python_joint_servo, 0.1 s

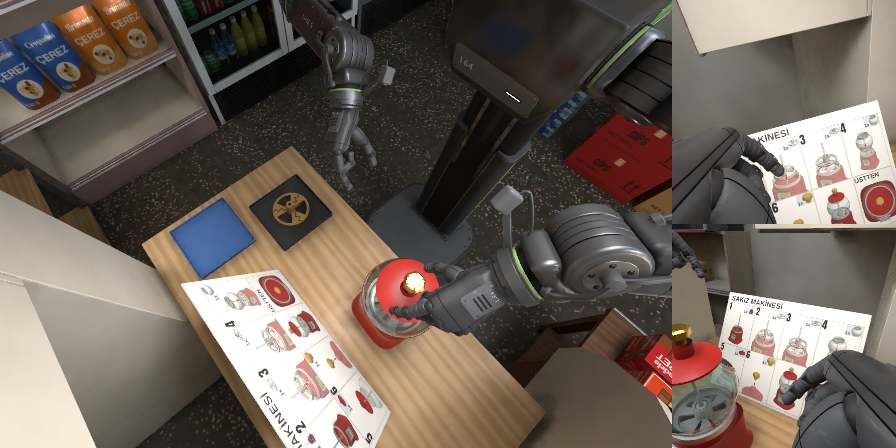R joints 73 53 -77 132 53 -52 92, 443 -24 1162, -9 63 -77, 99 14 0, 37, tips 12 5 104, 12 74 106, 6 36 62, -9 34 55, -18 32 50. L joints 128 63 -124 116 80 -41 77, 544 195 1234, 10 -49 -87, -99 -13 -4, 46, tips 13 1 105, 13 -79 105, 5 -36 62, -8 -34 55, -18 -33 50. Torso joints 854. Base. Camera 682 199 1667, -25 -31 -92, -77 64 -1
right.servo_j([1.281, 0.917, -1.338, 2.305, 0.926, -0.910, 1.608])
right.gripper.move(0.037)
right.move_thumb(0.012, 0.005, 0.104)
right.move_index(0.012, 0.074, 0.106)
right.move_middle(0.006, 0.036, 0.062)
right.move_ring(-0.009, 0.034, 0.055)
right.move_little(-0.018, 0.032, 0.050)
left.servo_j([2.231, 1.095, -2.156, 2.017, 1.389, -0.713, 1.344])
left.gripper.move(0.046)
left.move_thumb(0.013, 0.001, 0.105)
left.move_index(0.013, -0.079, 0.105)
left.move_middle(0.005, -0.036, 0.062)
left.move_ring(-0.008, -0.034, 0.055)
left.move_little(-0.018, -0.033, 0.050)
torso.move(0.854)
base.move(0.000, 0.000, 0.000)

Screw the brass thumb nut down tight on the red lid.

right.move_little(-0.018, 0.033, 0.049)
left.servo_j([2.237, 1.080, -2.148, 2.035, 1.317, -0.778, 1.539])
left.move_middle(0.006, -0.036, 0.062)
left.move_ring(-0.008, -0.034, 0.056)
